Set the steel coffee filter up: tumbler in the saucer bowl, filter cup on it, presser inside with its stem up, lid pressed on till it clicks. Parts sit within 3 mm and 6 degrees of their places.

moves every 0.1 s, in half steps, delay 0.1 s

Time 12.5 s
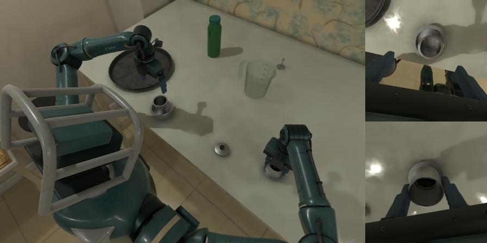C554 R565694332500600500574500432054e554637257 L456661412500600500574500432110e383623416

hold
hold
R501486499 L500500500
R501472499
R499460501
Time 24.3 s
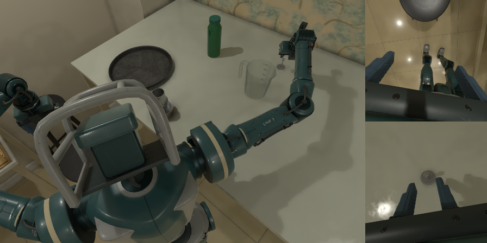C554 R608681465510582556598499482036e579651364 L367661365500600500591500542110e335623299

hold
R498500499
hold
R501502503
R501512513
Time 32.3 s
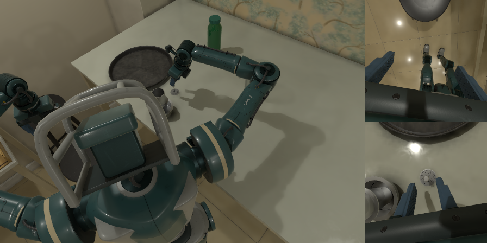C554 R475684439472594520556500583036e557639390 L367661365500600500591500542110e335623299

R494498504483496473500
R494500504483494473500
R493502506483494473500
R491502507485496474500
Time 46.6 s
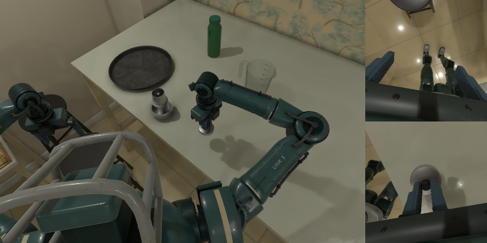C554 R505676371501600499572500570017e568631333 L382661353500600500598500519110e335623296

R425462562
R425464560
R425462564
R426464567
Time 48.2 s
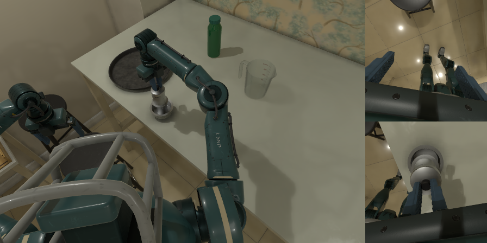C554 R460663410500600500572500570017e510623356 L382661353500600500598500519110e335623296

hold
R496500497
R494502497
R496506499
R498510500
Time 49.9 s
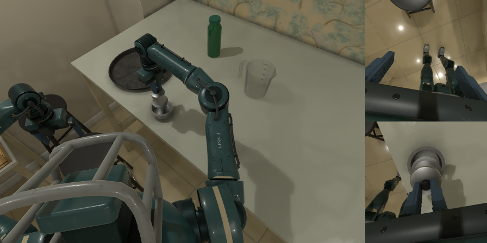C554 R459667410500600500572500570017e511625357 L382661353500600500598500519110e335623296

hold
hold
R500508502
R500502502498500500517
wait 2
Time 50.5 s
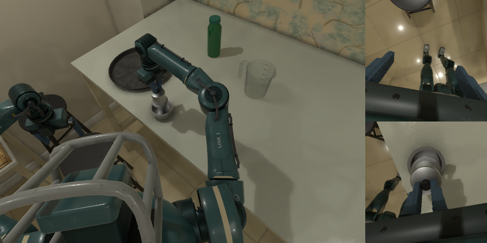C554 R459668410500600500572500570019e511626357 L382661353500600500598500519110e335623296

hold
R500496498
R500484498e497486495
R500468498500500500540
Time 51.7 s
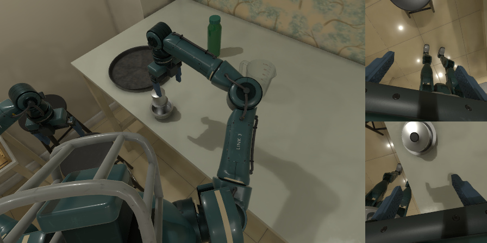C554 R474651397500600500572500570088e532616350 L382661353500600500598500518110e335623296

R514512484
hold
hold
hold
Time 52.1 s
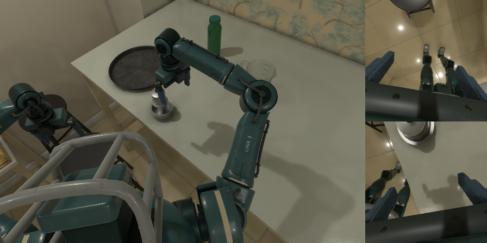C554 R480653391500600500571500570110e539617348 L382661353500600500598500519110e335623296

hold
hold
hold
hold
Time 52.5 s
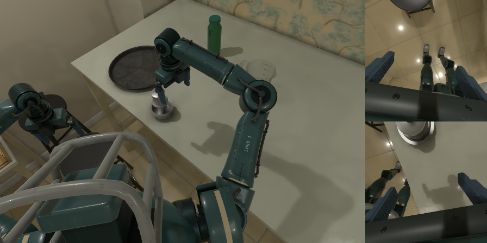C554 R480653391500600500572500570110e539617348 L382661353500600500598500519110e335623296

hold
hold
hold
hold
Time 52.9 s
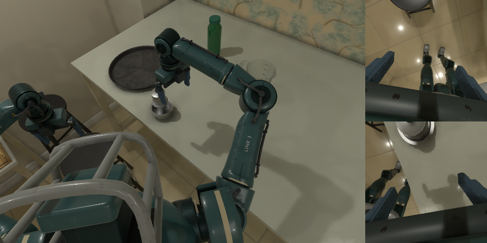C554 R480653391500600500572500570110e539617348 L382661353500600500598500519110e335623296

done
